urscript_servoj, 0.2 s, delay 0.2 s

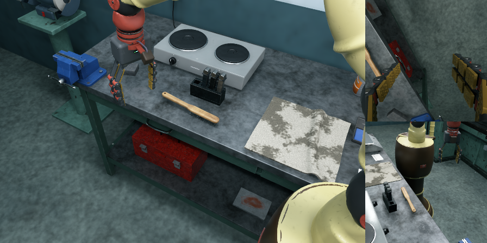R joints 7 17 19 82 1 59 15, 664 -71 291, 5 0 -100, 37 93 2, 95. Torso joints 305. Camera 215 421 850, 35 -59 -72, -86 -51 0
servoj([0.1194, 0.3011, 0.3243, 1.4279, 0.0134, 1.0312, 0.2575])
rq_move(72)
set_torso([0.305])

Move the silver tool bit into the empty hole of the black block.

servoj([0.2467, 0.2401, 0.3596, 1.4986, 0.0361, 0.9188, 0.6395])
rq_move(139)
